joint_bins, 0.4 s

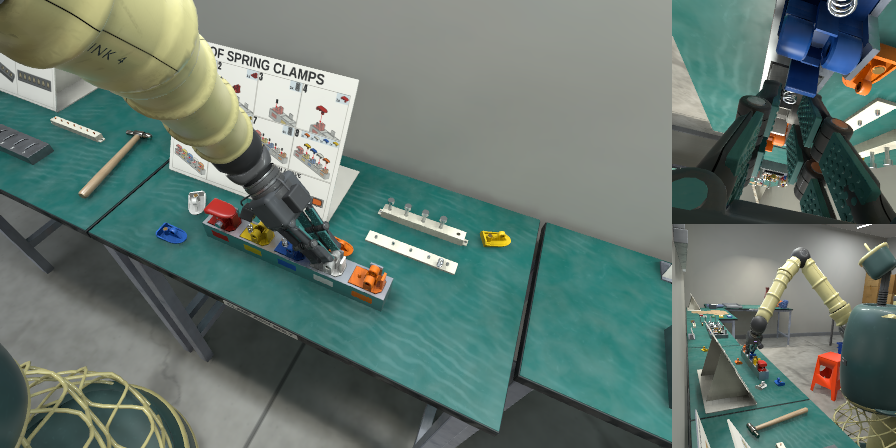R joints 145 16 21 121 -81 -65 -35, 661 -288 84, 18 -62 -76, 96 27 0, 17. Torso joints 465. Base. Camera 377 -571 637, 48 42 -77, 67 -74 1

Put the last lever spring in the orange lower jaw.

133 131 130 125 135 122 121 55 128 128 128 128
